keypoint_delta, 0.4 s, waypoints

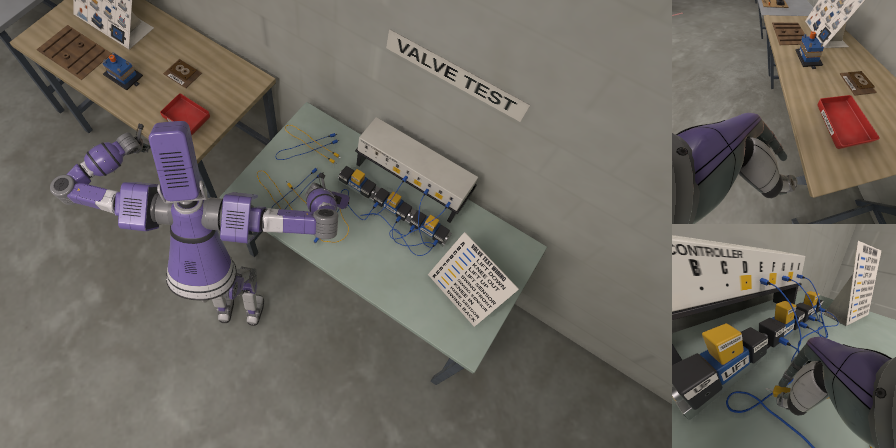R 76 2101 1064, 7 92 39, 96 5 -28, 0, tips 11 37 123, 16 60 125, 7 45 63, -10 43 55. L -758 1954 1242, 57 79 24, 77 -42 -47, 13, tips 15 -27 124, 15 -67 125, 7 -43 74, -10 -40 66. Base. Camera 2198, 2 91 41, 100 -2 0

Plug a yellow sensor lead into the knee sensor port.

R430550538492503496494501502t506522491i504477490m500500500r500500500 L500500500504498498497502503t500500500i500500500m500499500r500500500 B500500500
